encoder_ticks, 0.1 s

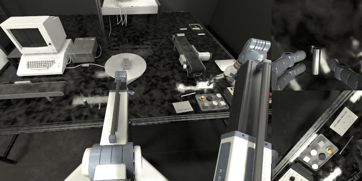R joints -15 105 250 0 -105 -75, 676 -6 1047, 0 0 -100, 0 100 0, 126, tips 0 -75 146, 12 74 147, -12 74 147. L joints 43 80 59 0 -80 -26, 397 491 789, 0 0 -100, -96 -29 0, 36, tips 0 27 146, 12 -26 146, -12 -26 146. Torso joints 605. Camera 20 52 1572, 49 42 -76, 65 -76 0
1881,3247,250,2047,849,1190,126,0,-75,146,12,74,147,-12,74,147,2535,2962,59,2049,1135,1754,36,0,27,146,12,-26,146,-12,-26,146,605

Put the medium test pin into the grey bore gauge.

1881,3247,250,2047,849,1190,126,0,-75,146,12,74,147,-12,74,147,2535,2939,62,2049,1159,1755,28,0,20,144,12,-21,145,-12,-21,145,605
